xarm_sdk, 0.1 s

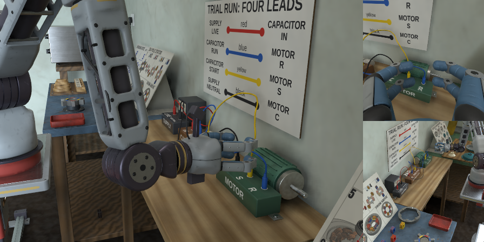R 778 -312 153, 96 25 -11, 27 -96 12, 35, tips 18 -26 131, 18 25 131, -18 25 131, -18 -25 131. Base. Camera 447 -867 404, 32 90 -29, 94 -34 0
arm.set_servo_cartesian([777.8, -311.7, 152.7, 131.2, -80.6, 64.0])
arm.set_gripper_position(235)
arm.move_thumb(18.2, -25.8, 131.0)
arm.move_index(18.4, 25.2, 130.8)
arm.move_middle(-18.4, 24.8, 130.7)
arm.move_ring(-18.4, -24.9, 130.7)
base.move(0.0, 0.0, 0.0)

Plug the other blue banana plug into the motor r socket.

arm.set_servo_cartesian([765.2, -307.8, 178.4, 129.9, -68.3, 73.6])
arm.set_gripper_position(367)
arm.move_thumb(18.2, -36.7, 137.5)
arm.move_index(18.4, 37.2, 137.3)
arm.move_middle(-18.4, 36.8, 137.2)
arm.move_ring(-18.4, -37.0, 137.2)
